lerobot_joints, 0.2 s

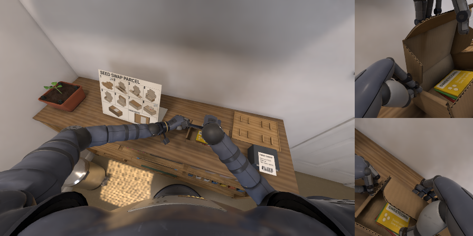R joints 6 19 -36 126 -17 -95 54, 436 -141 982, 9 -2 -100, 94 -31 10, 70, tips 15 4 124, 21 90 125, 4 90 125, -12 90 122, -27 90 109. L joints 50 26 -99 77 53 16 20, 496 -63 893, 11 -63 -77, -55 61 -58, 0, tips 13 -50 121, 22 -48 125, 3 -54 126, -13 -47 121, -28 -49 109. Torso joints 848. Base. Head 0 56. Camera 119 1 1548, 56 0 -83, 0 -100 0
{"right_j1.pos": 5.7, "right_j2.pos": 18.6, "right_j3.pos": -36.2, "right_j4.pos": 126.4, "right_j5.pos": -16.8, "right_j6.pos": -95.3, "right_j7.pos": 53.7, "right_grip.pos": 73, "right_thumb_x.pos": 14.8, "right_thumb_y.pos": 4.3, "right_thumb_z.pos": 124.5, "right_index_x.pos": 21.0, "right_index_y.pos": 89.8, "right_index_z.pos": 125.4, "right_middle_x.pos": 4.0, "right_middle_y.pos": 89.7, "right_middle_z.pos": 124.8, "right_ring_x.pos": -12.4, "right_ring_y.pos": 89.7, "right_ring_z.pos": 121.6, "right_little_x.pos": -27.3, "right_little_y.pos": 90.4, "right_little_z.pos": 108.8, "left_j1.pos": 49.9, "left_j2.pos": 26.2, "left_j3.pos": -99.1, "left_j4.pos": 76.9, "left_j5.pos": 52.8, "left_j6.pos": 15.9, "left_j7.pos": 20.0, "left_grip.pos": 0, "left_thumb_x.pos": 12.6, "left_thumb_y.pos": -50.0, "left_thumb_z.pos": 121.0, "left_index_x.pos": 22.0, "left_index_y.pos": -47.9, "left_index_z.pos": 124.9, "left_middle_x.pos": 3.5, "left_middle_y.pos": -53.8, "left_middle_z.pos": 126.0, "left_ring_x.pos": -12.7, "left_ring_y.pos": -47.2, "left_ring_z.pos": 121.4, "left_little_x.pos": -28.0, "left_little_y.pos": -48.9, "left_little_z.pos": 109.3, "t1.pos": 848.2, "forward.pos": 0.0, "left.pos": 0.0, "turn_left.pos": 0.0, "pan.pos": 0.0, "tilt.pos": 55.9}

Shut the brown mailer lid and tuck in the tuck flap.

{"right_j1.pos": 5.5, "right_j2.pos": 18.6, "right_j3.pos": -36.2, "right_j4.pos": 126.3, "right_j5.pos": -16.7, "right_j6.pos": -95.2, "right_j7.pos": 53.7, "right_grip.pos": 71, "right_thumb_x.pos": 15.0, "right_thumb_y.pos": 4.8, "right_thumb_z.pos": 124.2, "right_index_x.pos": 21.0, "right_index_y.pos": 87.3, "right_index_z.pos": 125.7, "right_middle_x.pos": 4.0, "right_middle_y.pos": 87.5, "right_middle_z.pos": 125.6, "right_ring_x.pos": -12.3, "right_ring_y.pos": 89.5, "right_ring_z.pos": 121.8, "right_little_x.pos": -27.9, "right_little_y.pos": 92.2, "right_little_z.pos": 108.4, "left_j1.pos": 49.7, "left_j2.pos": 25.4, "left_j3.pos": -99.9, "left_j4.pos": 75.3, "left_j5.pos": 52.6, "left_j6.pos": 15.9, "left_j7.pos": 20.3, "left_grip.pos": 0, "left_thumb_x.pos": 15.9, "left_thumb_y.pos": -48.3, "left_thumb_z.pos": 122.2, "left_index_x.pos": 20.9, "left_index_y.pos": -43.6, "left_index_z.pos": 123.7, "left_middle_x.pos": 3.9, "left_middle_y.pos": -50.5, "left_middle_z.pos": 124.5, "left_ring_x.pos": -12.7, "left_ring_y.pos": -47.1, "left_ring_z.pos": 121.4, "left_little_x.pos": -27.9, "left_little_y.pos": -48.8, "left_little_z.pos": 109.3, "t1.pos": 847.6, "forward.pos": 0.0, "left.pos": -0.1, "turn_left.pos": 0.0, "pan.pos": 0.1, "tilt.pos": 55.9}
